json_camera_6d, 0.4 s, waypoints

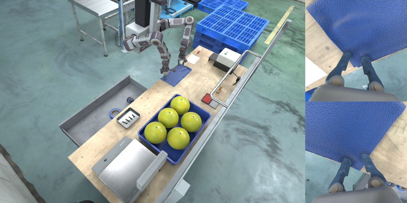R 118 -230 1651, 1 67 74, 8 74 -67, 26. L 294 -386 1789, 0 67 74, -100 6 -5, 26. Base. Camera 2069, 7 -61 -79
{"right": {"position": [0.118, -0.230, 1.651], "rotation": [0.997, -0.062, 0.044, 0.076, 0.742, -0.666], "gripper": 0.026}, "left": {"position": [0.294, -0.386, 1.789], "rotation": [0.073, 0.740, -0.669, -0.997, 0.056, -0.047], "gripper": 0.026}, "base": [0.000, 0.000, 0.000]}

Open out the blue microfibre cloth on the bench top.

{"right": {"position": [0.118, -0.229, 1.652], "rotation": [0.997, -0.063, 0.043, 0.076, 0.743, -0.665], "gripper": 0.015}, "left": {"position": [0.294, -0.385, 1.790], "rotation": [0.073, 0.740, -0.669, -0.997, 0.055, -0.048], "gripper": 0.014}, "base": [0.000, 0.000, 0.000]}
